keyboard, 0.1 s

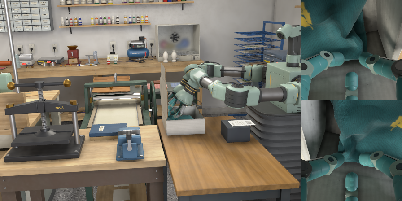R 90 537 1723, -53 84 -10, -12 -19 -98, 25, tips 0 -20 147, 18 10 147, -18 10 147. L 97 537 1614, -55 84 2, 26 18 -95, 24, tips 0 20 147, 17 -10 147, -17 -10 146. Base. Camera 622, -1 27 96, 100 3 0

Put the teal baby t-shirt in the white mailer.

R> d1 r7 w1 x1 L> d1 r6 s1
